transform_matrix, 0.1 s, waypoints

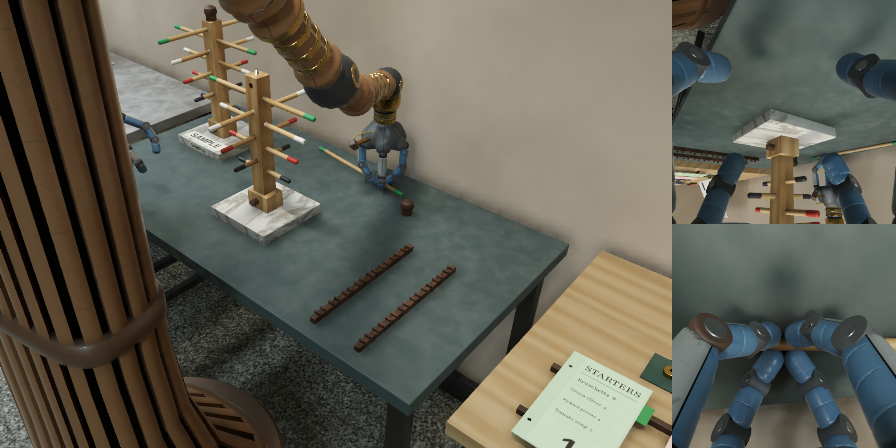R 773 -161 778, 0 0 -100, 89 47 0, 14, tips 0 -17 178, 16 -1 178, -2 16 177, -16 2 178. L 333 324 881, 24 -49 -84, 37 84 -39, 120, tips 0 70 179, 70 0 179, 0 -70 179, -69 0 179. Camera -573 -857 1657, 70 44 -56, 53 -84 1
right matrix: -0.465 0.885 0.000 0.773 0.885 0.465 0.002 -0.161 0.001 0.001 -1.000 0.778; gripper: 0.014; thumb: 0.000 -0.017 0.178; index: 0.016 -0.001 0.178; middle: -0.002 0.016 0.177; ring: -0.016 0.002 0.178
left matrix: -0.896 0.374 0.239 0.333 0.221 0.843 -0.490 0.324 -0.384 -0.386 -0.838 0.881; gripper: 0.120; thumb: 0.000 0.070 0.179; index: 0.070 0.000 0.179; middle: 0.000 -0.070 0.179; ring: -0.069 0.000 0.179

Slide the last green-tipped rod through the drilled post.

right matrix: -0.476 0.879 0.005 0.772 0.879 0.476 0.007 -0.162 0.003 0.008 -1.000 0.776; gripper: 0.000; thumb: 0.000 -0.013 0.176; index: 0.012 0.000 0.176; middle: 0.002 0.012 0.175; ring: -0.012 -0.002 0.176
left matrix: -0.896 0.374 0.240 0.333 0.221 0.843 -0.490 0.324 -0.385 -0.386 -0.838 0.881; index: 0.069 0.000 0.179; ring: -0.070 0.000 0.179
